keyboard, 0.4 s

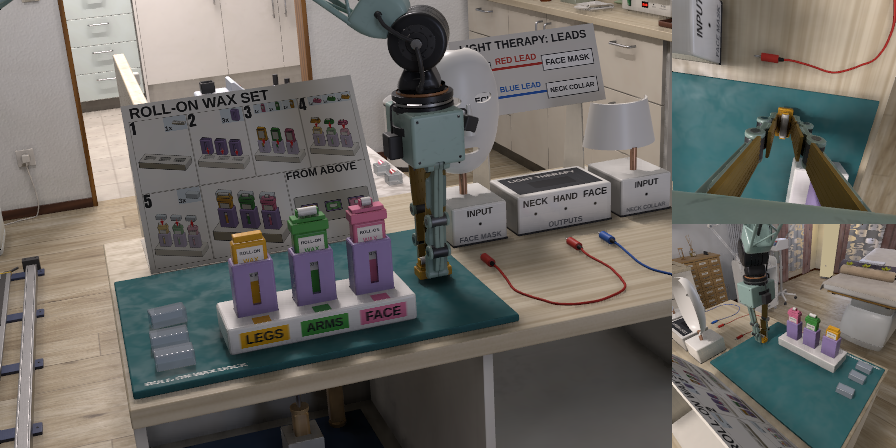R 101 563 1400, 0 100 0, 27 0 -96, 26. Camera 609, -3 33 94, 100 8 0

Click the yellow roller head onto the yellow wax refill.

> a19 r78 s9 x10
